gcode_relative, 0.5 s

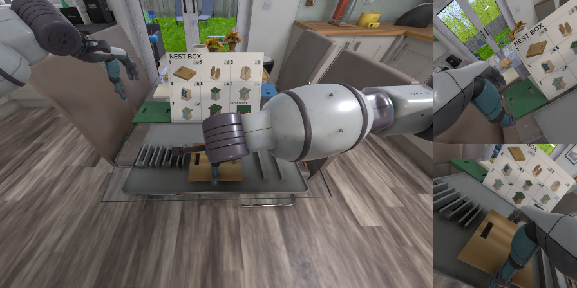R 593 6 44, 2 0 -100, 100 1 2, 119, tips 21 -29 143, 30 144 145, 6 144 146. L 825 331 206, 18 -1 -98, -98 5 -18, 90, tips 21 -2 153, 30 -113 155, 6 -113 155. Base. Head 0 46. Camera 259 0 469, 69 0 -72, 0 -100 0

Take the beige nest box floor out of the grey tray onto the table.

T1 G91 G1 X18.9 Y-42.2 Z56.4
T2 G91 G1 X0.0 Y0.0 Z0.0 A0.0 B0.0 C0.0 S90.5
